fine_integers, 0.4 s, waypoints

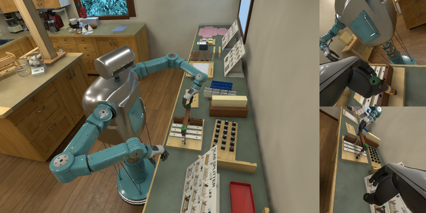R 358 -309 1075, 0 0 -100, 71 70 0, 33, tips 15 23 124, 22 70 125, 4 71 125. L 443 206 1039, 0 0 -100, 64 77 0, 27, tips 21 -26 124, 21 -68 125, 4 -69 125. Base. Camera 582 -832 1893, -25 73 -63, 96 25 -9
35792,-30942,107454,12092,28969,63,3275,1487,2284,12432,2152,7040,12507,407,7079,12513,44306,20569,103866,-10685,-29495,-7,2696,2149,-2650,12368,2149,-6817,12504,418,-6874,12516,0,0,0

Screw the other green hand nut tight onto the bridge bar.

35841,-30898,107453,12114,28977,-22,3179,1467,2304,12389,2162,6956,12560,388,7075,12467,44451,20437,103877,-10781,-29492,12,4300,1693,-1593,12375,2112,-7820,12514,423,-7705,12516,3,-10,3
